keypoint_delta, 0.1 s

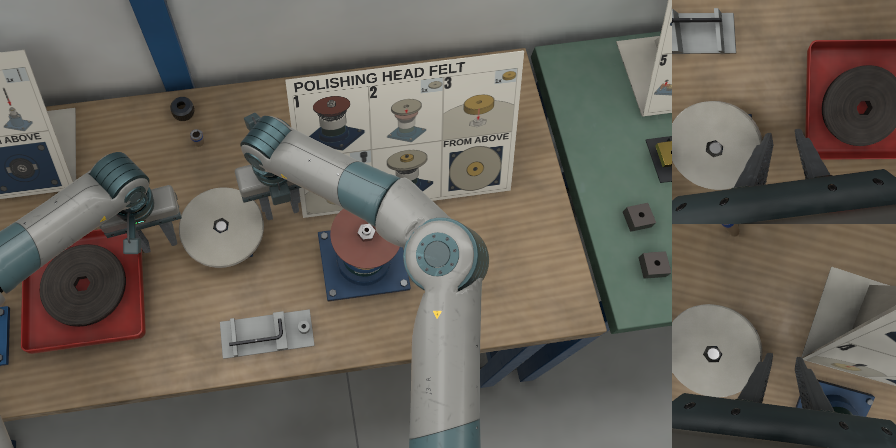R -106 1252 533, 0 100 0, 96 0 28, 40. L -334 1252 467, 0 100 -1, -96 0 -28, 39. Base. Camera 1313, 0 93 37, 100 0 0

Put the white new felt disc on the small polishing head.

R493502497499500500499500500 L509501502499500500499500500 B500500500
